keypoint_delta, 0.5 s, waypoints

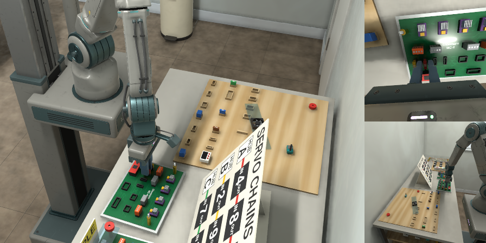R -96 945 848, 0 100 0, -34 0 -94, 13. Base. Camera 1835, 0 67 74, 100 0 0

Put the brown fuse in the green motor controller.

R530473527503501504500501496
